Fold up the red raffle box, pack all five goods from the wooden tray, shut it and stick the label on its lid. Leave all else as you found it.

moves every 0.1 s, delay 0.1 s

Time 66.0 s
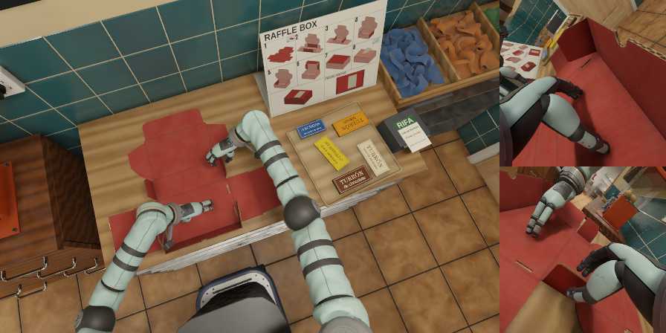C573 R481738328490598484404486477030t513518604i518561605m504561605e537691278 L462750287501600502412502452080t511510603i518412604m503411603e407714213

Lt502498501
Lm500500503
Lt502497501
Lt502497501m500500503
Lt502497501m500500503
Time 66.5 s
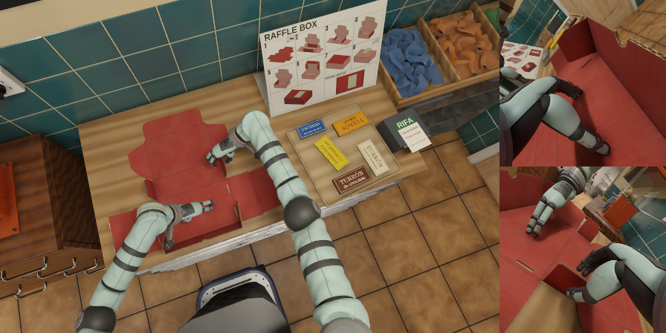C573 R481738328490598484404486477030t513518604i518561605m504561605e537691278 L462750287502600502412503452080t512511603i518412604m504412604e407714213

Lt502497501m500500503
Lt502496501
Lm500500503
L499512499
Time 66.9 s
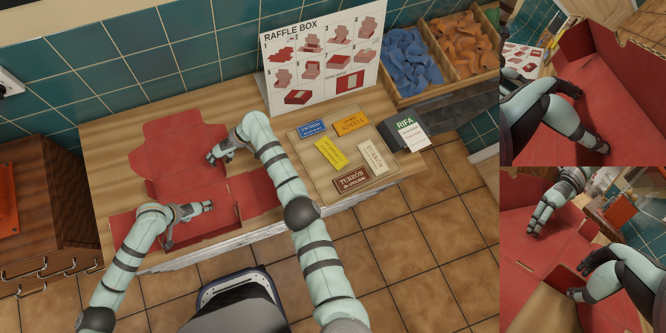C573 R481738327490598484404486477030t513518604i518561605m504561605e537691278 L462750287502600503412503452080t512510603i518412604m504412605e407714213

Lt502496501
Lt502496500m499500502
Rt500502500i500499500m500498500 Lt502495500
Rt500505500i500496500m500495500
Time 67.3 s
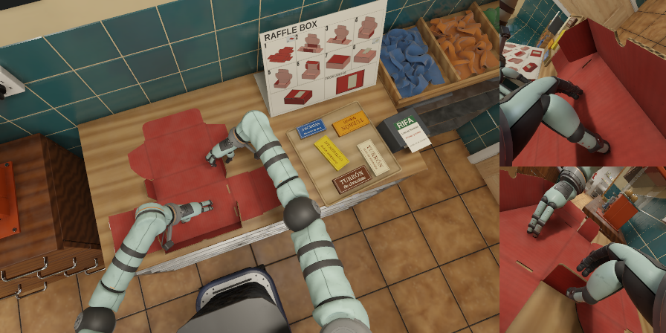C573 R481738327490598484404486477030t513518604i518561605m504561605e537691278 L462750287502600503412503452080t513510603i518412604m504411606e407714213

hold
Rt500505500i500496500m500495500 Lt502495501
Rt500504500i500496500m500495500 Lm498502502
Rt500504500i500496500m500495500
